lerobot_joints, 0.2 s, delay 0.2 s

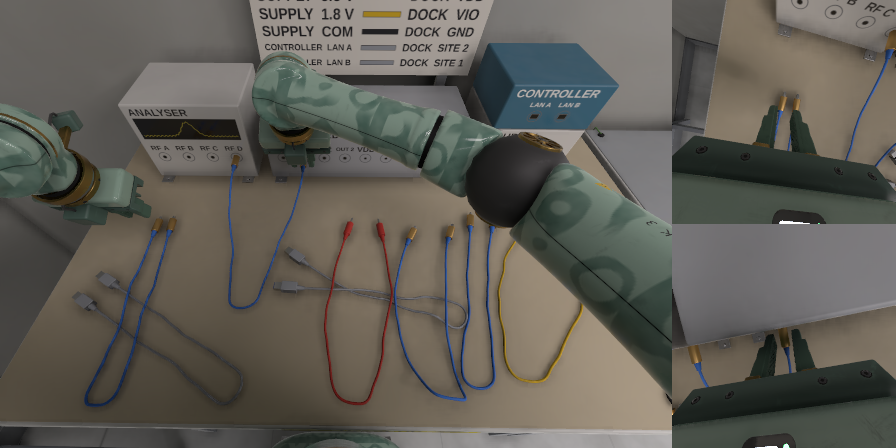R joints 83 -6 -78 59 79 -100 94, 607 65 66, 40 0 -92, 0 -100 1, 22. L joints 88 73 -90 123 87 -82 78, 475 334 75, 39 0 -92, 0 -100 -1, 19. Torso joints 306. Base. Head 0 54. Camera 152 0 473, 59 0 -80, 0 -100 0
{"right_j1.pos": 82.9, "right_j2.pos": -6.2, "right_j3.pos": -77.9, "right_j4.pos": 59.3, "right_j5.pos": 79.4, "right_j6.pos": -100.1, "right_j7.pos": 94.4, "right_grip.pos": 20, "left_j1.pos": 87.7, "left_j2.pos": 73.3, "left_j3.pos": -89.5, "left_j4.pos": 122.7, "left_j5.pos": 87.2, "left_j6.pos": -82.4, "left_j7.pos": 77.6, "left_grip.pos": 17, "t1.pos": 306.2, "forward.pos": 0.0, "left.pos": 0.0, "turn_left.pos": 0.0, "pan.pos": 0.0, "tilt.pos": 53.5}

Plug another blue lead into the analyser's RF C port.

{"right_j1.pos": 82.8, "right_j2.pos": -6.2, "right_j3.pos": -77.9, "right_j4.pos": 59.4, "right_j5.pos": 79.4, "right_j6.pos": -100.2, "right_j7.pos": 94.4, "right_grip.pos": 20, "left_j1.pos": 82.8, "left_j2.pos": 70.5, "left_j3.pos": -93.7, "left_j4.pos": 117.4, "left_j5.pos": 76.9, "left_j6.pos": -72.8, "left_j7.pos": 75.4, "left_grip.pos": 17, "t1.pos": 306.2, "forward.pos": -0.1, "left.pos": 0.0, "turn_left.pos": 0.0, "pan.pos": 0.0, "tilt.pos": 53.4}
